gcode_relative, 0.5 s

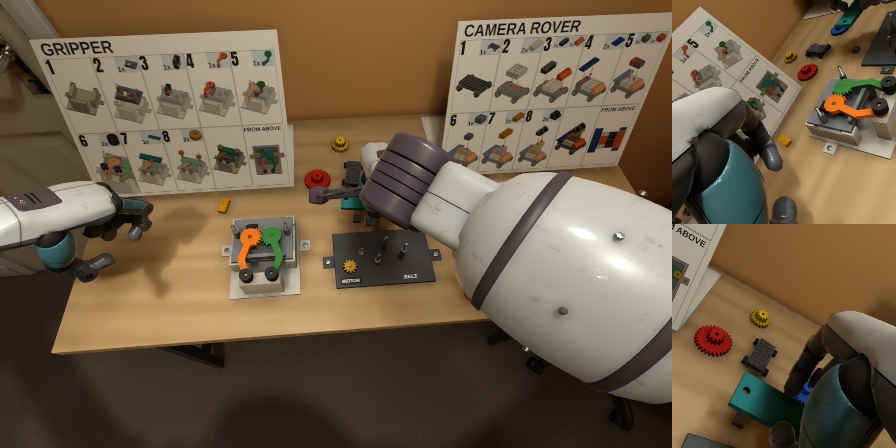R 788 -290 99, 2 0 -100, 100 -5 2, 16, tips 24 32 134, 26 81 136, 9 55 79. L 654 91 150, 1 0 -100, -85 52 -1, 16, tips 24 -32 133, 26 -84 135, 9 -54 93. Base. Camera 456 -234 601, 49 1 -87, 3 -100 0

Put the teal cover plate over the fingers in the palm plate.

T1 G91 G1 X-31.1 Y134.1 Z8.3 A0.1 B-0.1 C5.6 S0.9
T2 G91 G1 X0.0 Y0.0 Z0.0 A0.0 B0.0 C0.0 S16.3
